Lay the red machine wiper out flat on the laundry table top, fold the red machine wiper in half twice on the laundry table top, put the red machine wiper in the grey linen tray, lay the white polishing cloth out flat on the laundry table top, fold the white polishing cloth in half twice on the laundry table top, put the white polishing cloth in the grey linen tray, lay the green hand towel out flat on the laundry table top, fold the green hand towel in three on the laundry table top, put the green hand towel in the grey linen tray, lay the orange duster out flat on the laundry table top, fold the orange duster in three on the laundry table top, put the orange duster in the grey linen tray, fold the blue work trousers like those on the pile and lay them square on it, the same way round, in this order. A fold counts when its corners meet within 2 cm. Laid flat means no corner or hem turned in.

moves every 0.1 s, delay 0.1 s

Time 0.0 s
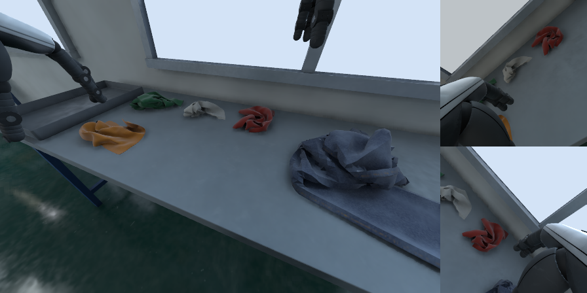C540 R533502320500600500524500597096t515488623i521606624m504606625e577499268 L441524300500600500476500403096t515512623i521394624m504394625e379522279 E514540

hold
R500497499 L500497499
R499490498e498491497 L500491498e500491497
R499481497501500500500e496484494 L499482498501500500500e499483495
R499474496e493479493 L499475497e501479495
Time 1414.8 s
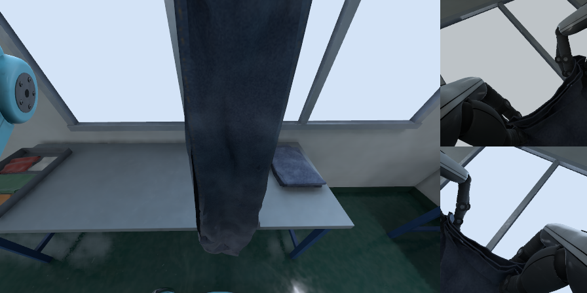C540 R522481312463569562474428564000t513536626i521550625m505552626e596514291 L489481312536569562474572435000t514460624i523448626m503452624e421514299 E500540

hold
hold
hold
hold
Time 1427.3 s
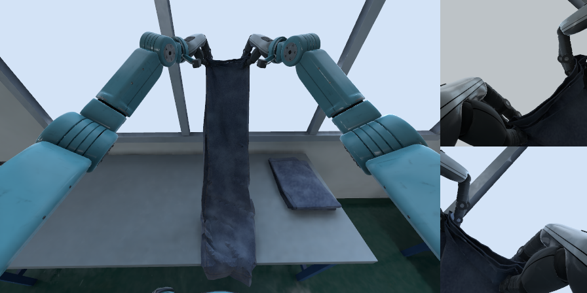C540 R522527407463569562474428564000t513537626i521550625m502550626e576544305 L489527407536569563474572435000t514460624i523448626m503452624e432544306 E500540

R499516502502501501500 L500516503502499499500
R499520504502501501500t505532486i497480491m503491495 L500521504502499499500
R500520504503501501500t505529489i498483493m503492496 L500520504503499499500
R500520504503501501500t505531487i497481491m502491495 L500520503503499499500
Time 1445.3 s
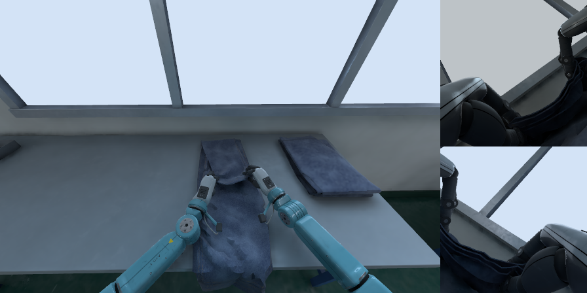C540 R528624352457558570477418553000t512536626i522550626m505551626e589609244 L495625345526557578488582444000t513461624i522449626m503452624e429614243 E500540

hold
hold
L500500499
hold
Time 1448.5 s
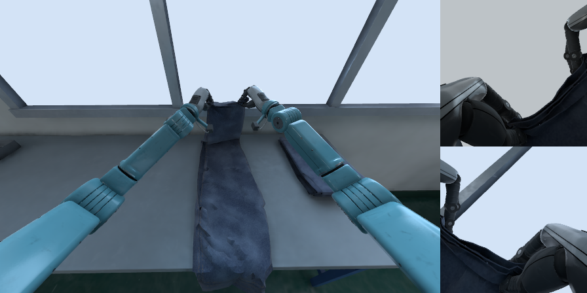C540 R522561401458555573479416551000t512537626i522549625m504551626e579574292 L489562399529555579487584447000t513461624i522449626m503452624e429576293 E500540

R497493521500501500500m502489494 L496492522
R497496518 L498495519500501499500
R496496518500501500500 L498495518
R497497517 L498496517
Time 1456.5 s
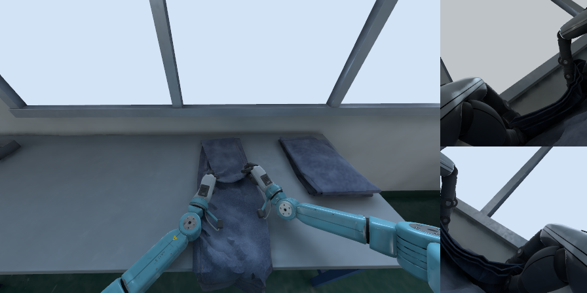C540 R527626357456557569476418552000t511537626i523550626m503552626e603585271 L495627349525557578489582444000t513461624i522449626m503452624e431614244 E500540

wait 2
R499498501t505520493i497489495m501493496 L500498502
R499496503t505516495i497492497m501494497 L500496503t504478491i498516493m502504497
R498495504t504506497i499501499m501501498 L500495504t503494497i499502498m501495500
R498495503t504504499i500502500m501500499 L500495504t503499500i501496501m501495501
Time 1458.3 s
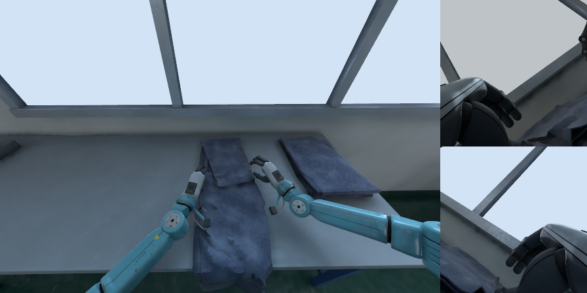C540 R538620357456557569476418552034t515522625i521571625m504571625e611579268 L484621348525557578489582444033t515477625i521429625m504429625e422613241 E500540

R508487487 L491487488
R508487488 L491488489
R505492492 L494493493
hold
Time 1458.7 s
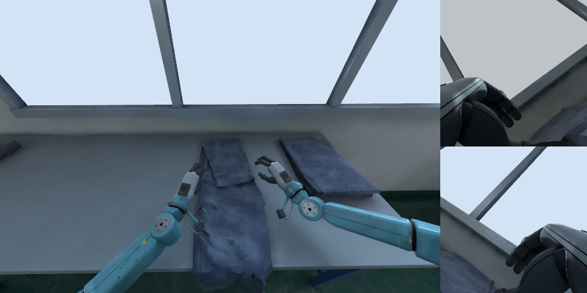C540 R541615351456557569476418552034t515522624i521571625m504571625e617575264 L480616342525557578489582444034t515477625i521429625m504429625e415612238 E500540

hold
R500500500
hold
hold
Re499511491
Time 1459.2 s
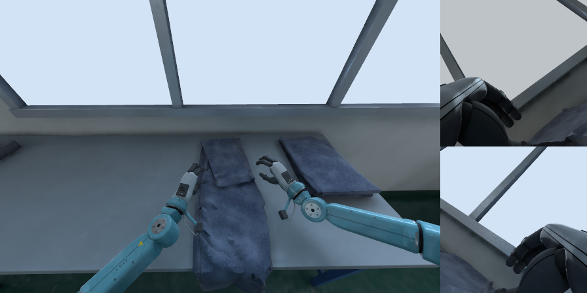C540 R542614351456557569476418552034t515522624i521571625m504571625e618575263 L480615342525557578489582444034t515477625i521429625m504429625e415611238 E500540

Re497520484
Re495523481
Re493522482
Re491523482 L500500500
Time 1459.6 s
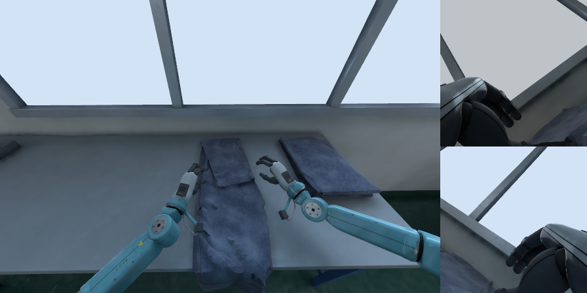C540 R542614351456557569476418552034t515522624i521571625m504571625e617581258 L480615342525557578489582444034t515477625i521429625m504429625e415611238 E500540

R500500500e490523482
Re487523482
Re485523483
Re485521485
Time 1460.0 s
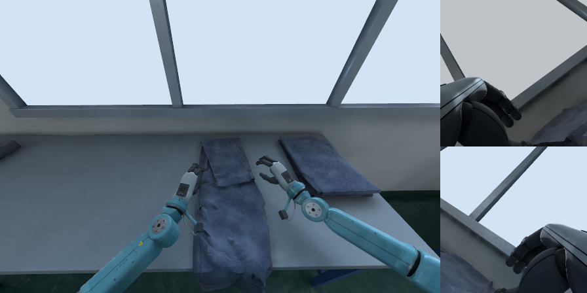C540 R542614351456557569476418552034t515522624i521571625m504571625e612590250 L480615342525557578489582444034t515477625i521429625m504429625e415611238 E500540

Re486518488
Re488513491
hold
Re493507495
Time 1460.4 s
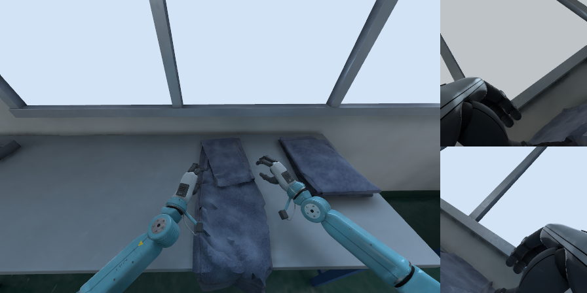C540 R542614351456557569476418552034t515522624i521571625m504571625e606598244 L480615342525557578489582444034t515477625i521429625m504429625e415611238 E500540

hold
Re494505496
hold
hold
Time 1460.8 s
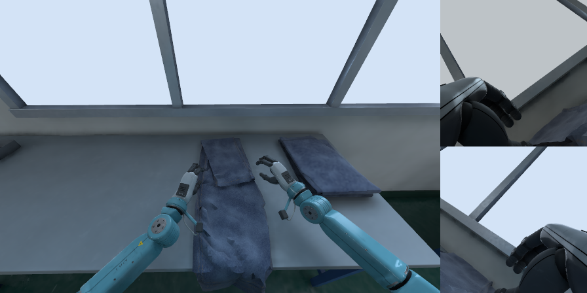C540 R542614351456557569476418552034t515522624i521571625m504571625e604600243 L480615342525557578489582444034t515477625i521429625m504429625e415611238 E500540

hold
R500501505494504497500t500499500i500501500m500502500
R501503508488507494500t500497500i500503500m500503500
R502504508485508493500
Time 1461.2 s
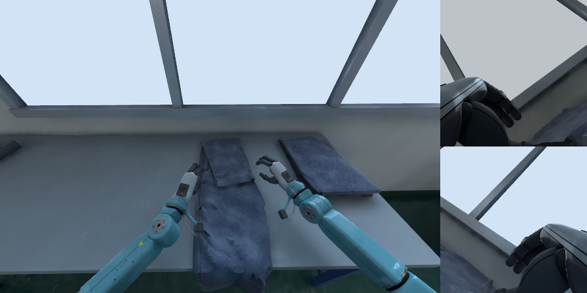C540 R542614351458559569476420555034t515522624i521571625m504572625e601602242 L480615342525557578489582444034t515477625i521429625m504429625e415611238 E500540

R503505509485509493500i500502500m500502500
R503506510485509493500t500498500i500501500
R502505511485509493500t500498500i500502500m500502500
R502504511485509493500
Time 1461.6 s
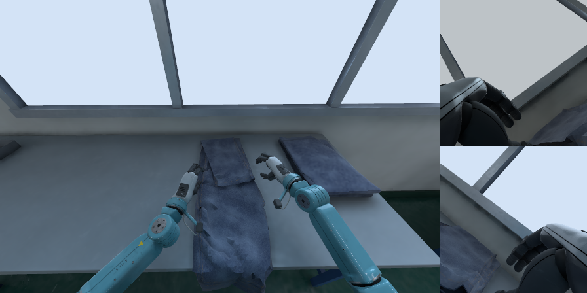C540 R543617355474579556477439575041t515519624i521574625m504575625e582611245 L480615342525557578489582444034t515477625i521429625m504429625e415611238 E500540

R502504511485509493500
R500507509485508494500e485497524
R497510507485507496500e493494523
R496511507486507496500e493493523
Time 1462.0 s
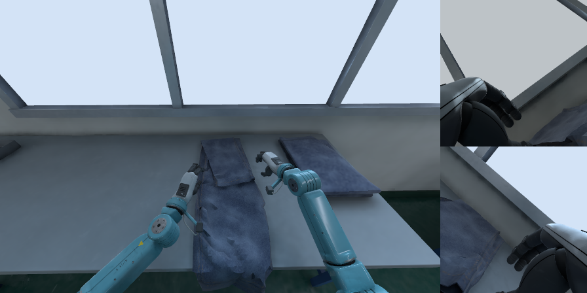C540 R544620359486590542482456588043t515518624i521576625m504576625e575611252 L480615342525557578489582444034t515477625i521429625m504429625e415611238 E500540

R496511508486507496500e494490524
R496511507486506496500e498488525
R497511507486506497500e500486525
R498512507486506497500e500485526
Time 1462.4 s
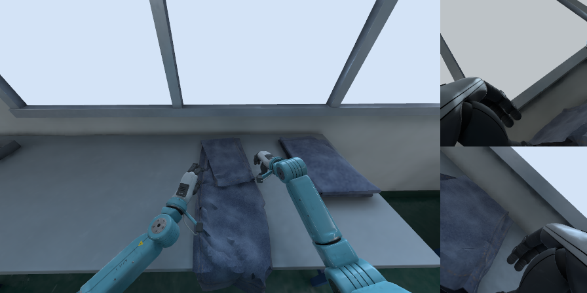C540 R543625361495598521490479597043t515518624i521576625m504576625e573605265 L480615342525557578489582444034t515477625i521429625m504429625e415611238 E500540

R497511507487506496500e499485525
R495507504492504497500e500489517
R492502501e500494508
R491500499
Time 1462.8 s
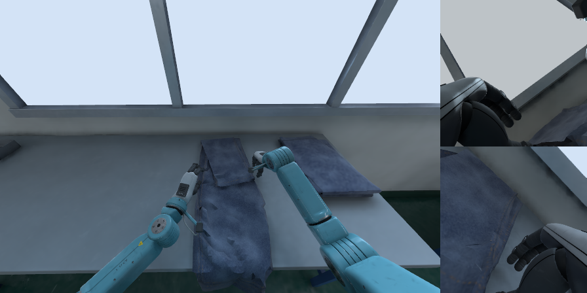C540 R542629363500600507496493600043t515518624i521576625m504576625e573601271 L480615342525557578489582444034t515477625i521429625m504429625e415611238 E500540

R491501499
R491501500
R492501500e501497503
R492500499e504496504
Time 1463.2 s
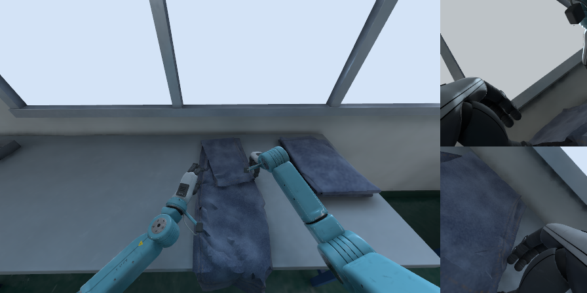C540 R538630362500600507496493600043t515518624i521576625m504576625e572600273 L480615342525557578489582444034t515477625i521429625m504429625e415611238 E500540

R492500500e502497504
R491500500e498498503
R492500500
R495499500
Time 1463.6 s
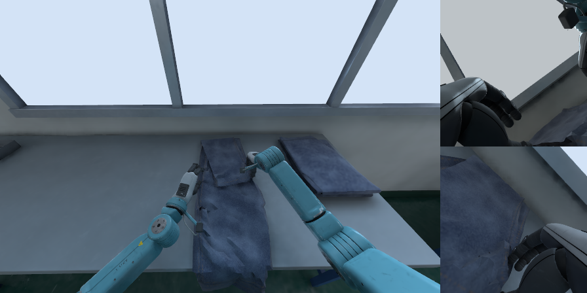C540 R535630362500600507496493600043t515518624i521576625m504576625e572599274 L480615342525557578489582444034t515477625i521429625m504429625e415611238 E500540

R498500500t501499500
hold
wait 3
R500501499
hold
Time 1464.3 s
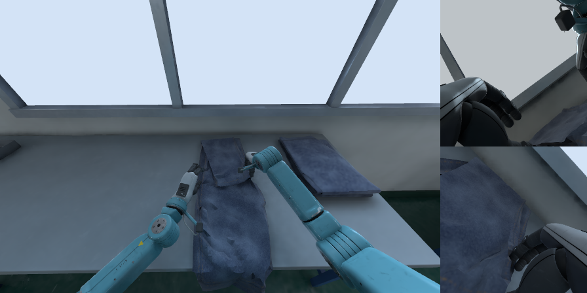C540 R533630362500600507496493600044t515517624i521576625m504576625e572599274 L480615342525557578489582444034t515477625i521429625m504429625e415611238 E500540

hold
hold
R505500500
R510500500
R512500501
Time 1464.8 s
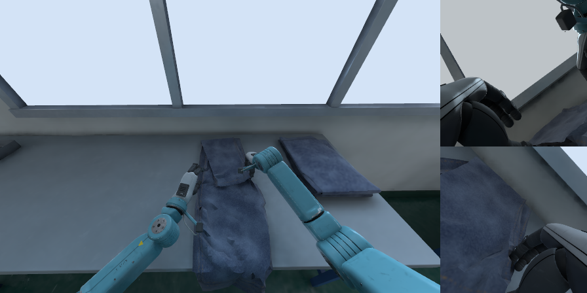C540 R535630362500600507496493600044t515517624i521576625m504576625e573599274 L480615342525557578489582444034t515477625i521429625m504429625e415611238 E500540

R511500501
R511500500
R511499499501500501500
R507493494507497502500
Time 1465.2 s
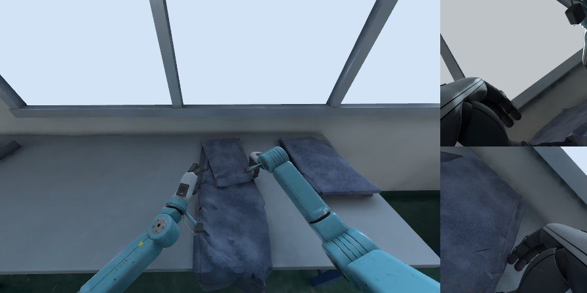C540 R539630362500600507496493600044t515517624i521576625m504576625e576599272 L480615342525557578489582444034t515477625i521429625m504429625e415611238 E500540

R503488489513495502500
R501485486515494503500
R501485487516493504500
R500486488516493504500
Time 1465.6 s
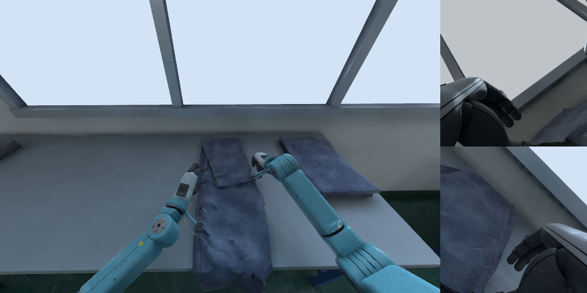C540 R541625359496598521491478597044t516517624i521576625m504576625e582603265 L480615342525557578489582444034t515477625i521429625m504429625e415611238 E500540

R500487487516493503500
R497493486516494504500
R493501485515495504500
R492505484514495505500
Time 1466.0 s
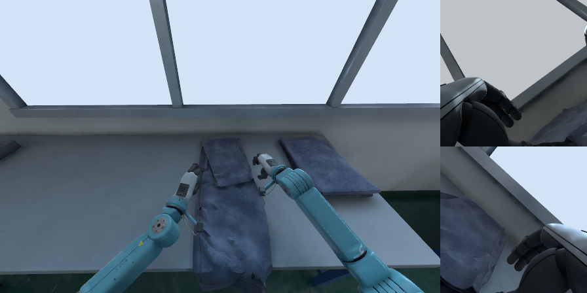C540 R540620354488590543483456588044t516517624i521576625m504576625e588606253 L480615342525557578489582444034t515477625i521429625m504429625e415611238 E500540

R492505484514495505500
R492505484514495505500
R491505485514494504500
R492505485514494504500
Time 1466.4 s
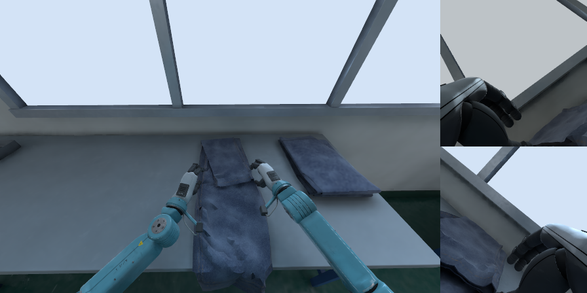C540 R536622348477576561481435574044t515517624i521576625m504576625e588610237 L480615342525557578489582444034t515477625i521429625m504429625e415611238 E500540

R493505485514495505500
R493506485514495505500
R493506486513495504500
R495504492509497503500
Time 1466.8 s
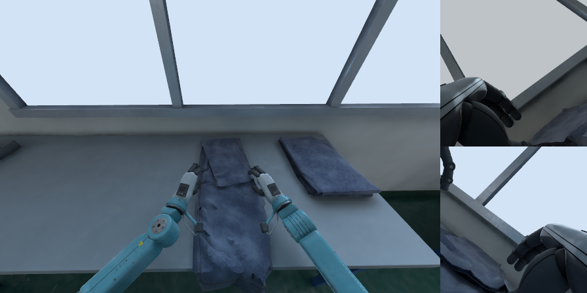C540 R533623342469563571480422560044t515517624i521576625m504576625e585612229 L480615342525557578489582444034t515477625i521429625m504429625e415611238 E500540

hold
R500500500
hold
hold
R491503502500502500500
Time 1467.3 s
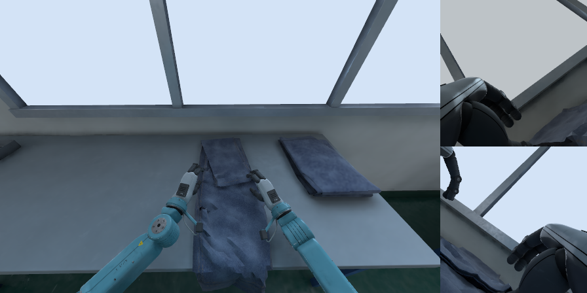C540 R531624340465556575481417553044t515517624i521576625m504576625e582613226 L480615342525557578489582444034t515477625i521429625m504429625e415611238 E500540

R482506505500504499500
R477506506500506499500
R479504506500506499500
R485504507
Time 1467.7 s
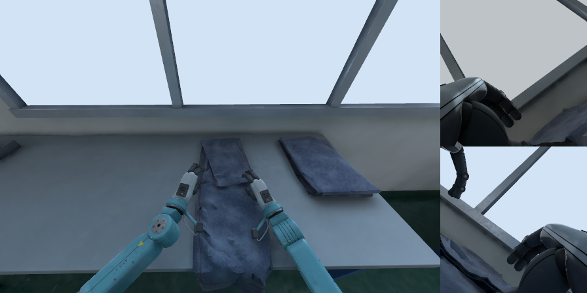C540 R524625342470556577483417554044t515517624i521576625m504576625e568616226 L480615342525557578489582444034t515477625i521429625m504429625e415611238 E500540

R492502510t500501500
R496501512
R497500511
R497501510m500499500
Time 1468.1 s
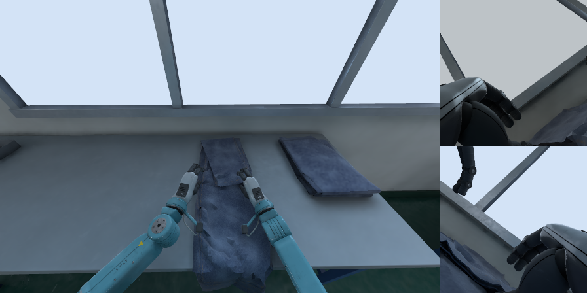C540 R521626346472556578484417554043t516518624i521576625m504576625e564616229 L480615342525557578489582444034t515477625i521429625m504429625e415611238 E500540

R498500510
R498501510i500499500
R497500510t499502500i500498500m500499500
R497500509t500504500
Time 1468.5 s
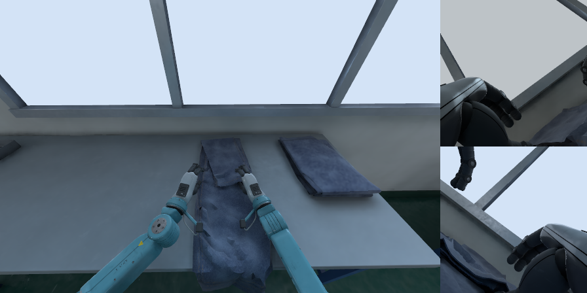C540 R520627350472556578484417554043t516518624i521576625m504575625e563616233 L480615342525557578489582444034t515477625i521429625m504429625e415611238 E500540

R498499508t500502500m500498500
R498498508t500503500i500498500
R498497507t500507499i500495500m500497500
R499496505t500501500i500500501m500499500
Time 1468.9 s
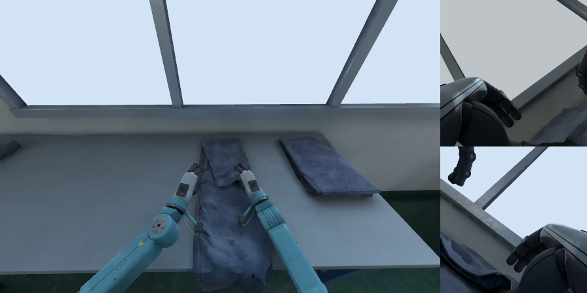C540 R519626354472556578484417554037t515521624i521573625m504573625e562616238 L480615342525557578489582444034t515477625i521429625m504429625e415611238 E500540

R499496501t500505499i500497499m500498499
R500496499t499500500i500499500m500498500
R500496499t500503500i500497500m500499500
Rt500507499i500495499m500498500
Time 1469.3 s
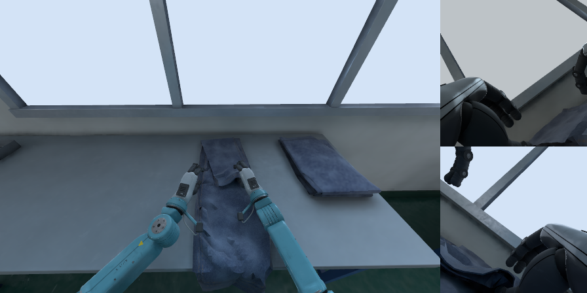C540 R519624355472556578484417554031t515525624i521570625m504571625e563616238 L480615342525557578489582444034t515477625i521429625m504429625e415611238 E500540

Rt500499500i500499500m500499500
Ri500502500
hold
hold
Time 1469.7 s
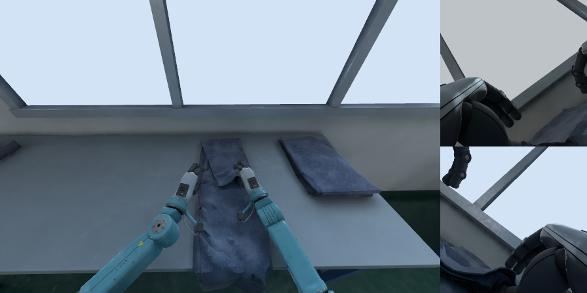C540 R519624355472556578484417554029t515525624i521568625m504570625e563616238 L480615342525557578489582444034t515477625i521429625m504429625e415611238 E500540

hold
R500498500501498500500 L509503498500507500500t500502500i500499500m500498500
R500497499501495501500 L518505496501513500500i500498500e493497508
R501496499501494501500 L521507494501515501500t500503500i500498500m500498500e494497508
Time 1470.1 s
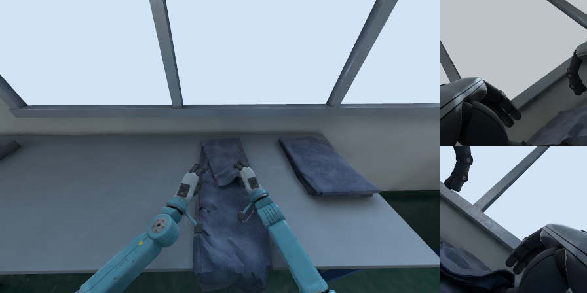C540 R519623355470556578483417553031t515524624i521570625m504570625e564616238 L482616341530557577486582445035t515478625i521428625m504428625e414611238 E500540

R501496499502493501500 L521507493501515501500i500498500m500498500
R501496499502493501500 L522506493501516500500t500502500i500498500m500498500
R501498499501494500500 L522507494501515500500
R501498499 L520508499500509500500t500501500
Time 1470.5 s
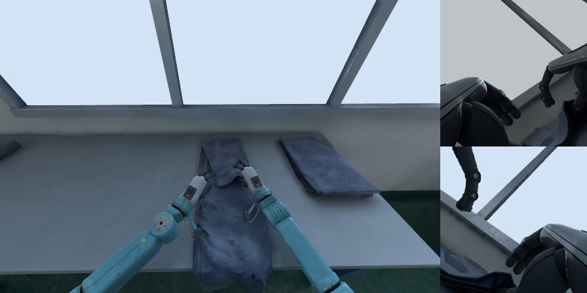C540 R519622354462554575479416549031t515524624i521570625m504570625e574614242 L493619338547556568472583452040t515481625i521425625m504425625e415611240 E500540

L517510503
L517509506500501500500
R500500500 L517510506
L517510507
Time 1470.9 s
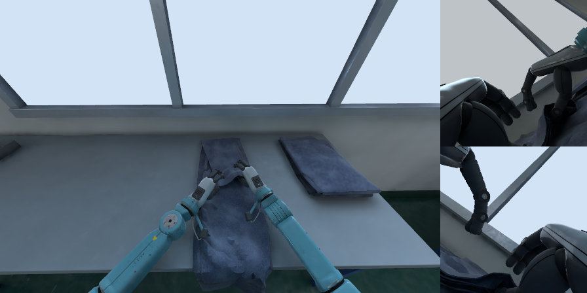C540 R519621354461554575478416549031t515524624i521570625m504570625e575613242 L500622340550556567470583453041t515481625i521425625m504425625e423614240 E500540

L516510506
L511506504
hold
hold
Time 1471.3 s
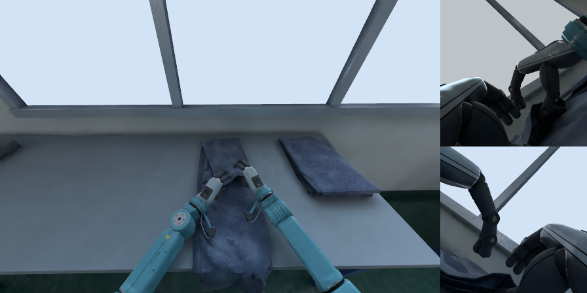C540 R519621354461554575478416549031t515524624i521570625m504570625e575613242 L505626342550556567470583453041t515481625i521425625m504425625e437616238 E500540

hold
hold
R499496503t500494500i500506500m500507500 L505500503500499500500t500502500i500498500m500498500
R498492506t500496500i500503500m500504500 L510499507
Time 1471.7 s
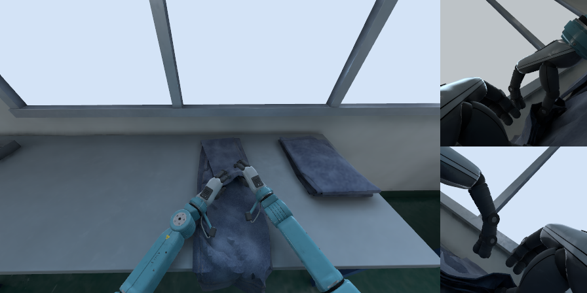C540 R519621354461554575478416549034t515522624i521572625m504571625e575613243 L506626342549556567471583452042t515481625i521425625m504425625e438616238 E500540

R497490507t500492500i500508500m500508500 L513499509501498500500t500504500i500497500m500497500
R497490505t500489500i500511500m500511500 L513499508
R498494503t500486500i500514500m500514500 L508499505e510499504
Le495499506
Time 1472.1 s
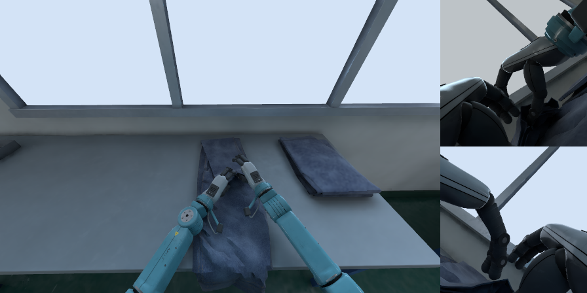C540 R518617356461554575478416549055t515512624i521582625m504582625e575613245 L511625345548555568471583453048t515485625i521422625m504422625e445615239 E500540

L500500500e490499505
Le492500504
Le494500503
Le495500503
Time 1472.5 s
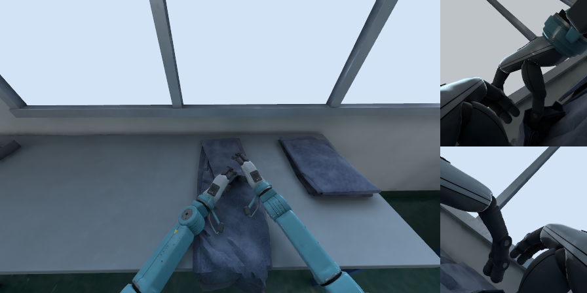C540 R518617357461554575478416549070t515504624i521589625m504589625e575613246 L511625345548555568472583452048t515485625i521422625m504422625e442615241 E500540

Le496499502
Le497499502
Le497500502
R500500500
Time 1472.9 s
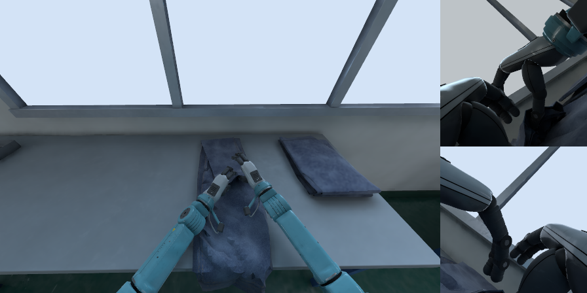C540 R518617357461554575478416549070t515504624i521589625m504589625e575613246 L511625345548555568472583453048t515485625i521422625m504422625e441615242 E500540

Le498500501
R500498500t500498500i500503500m500502500 L501500501t500502500i500498500m500498500
R499495502t500493500i500508500m500508500 L506500504501499499500e507499504
R499492503t500491500i500509500m500509500 L510499508
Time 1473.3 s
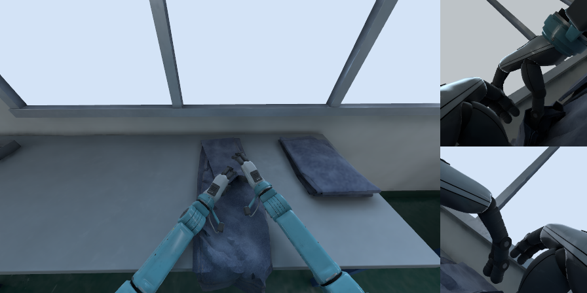C540 R518617357461554575478416549073t515503624i521591625m504590625e575613246 L511625346548555568472583453050t515486625i521421625m504421625e440615243 E500540

R499494503 L509500510500499500500
L505500510
L502500509
L502499509t501500500
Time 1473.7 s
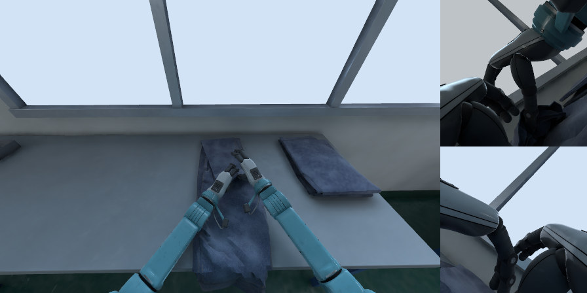C540 R517615358461554575478416549089t515494624i521598625m504598625e576612247 L514625349547555569472584453052t515487625i521420625m504420625e444614246 E500540

L502499509
L502499509
L500499509
L499499509
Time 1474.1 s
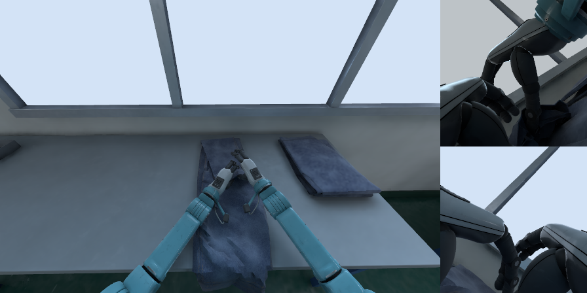C540 R517615358461554575478416549089t515494624i521598625m504598625e576612247 L515625354548555569473584452052t515487625i521420625m504420625e445613250 E500540

L499498510
R501500499t500502500i500499500m500499500 L499498508t500498500i500501500m500501500
R504500495 L498497505t500499500
R507501492t500503500i500498500 L497498501
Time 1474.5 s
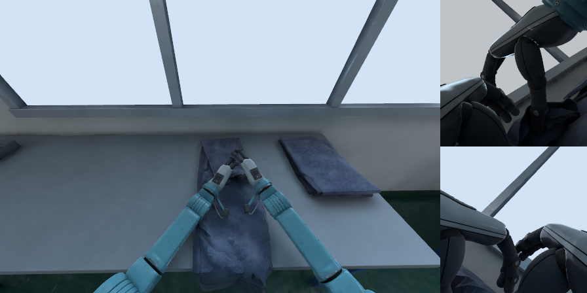C540 R518615357461554575478416549087t515496624i521597625m504598625e576612246 L514624357548555569473584453051t516486625i521421625m504420625e445611253 E500540

R508501490t500501500i500499500m500499500 L497498499t500495500i500503500m500502500
R508500489t500503500i500499500 L498499499t499500500i500501500m501500500
R508501489t500501500m500499500 L498498500t500496500i500503500m500502500
R509501489t500504500i500496500m500496500 L497498500t499500500i500501500m500501500
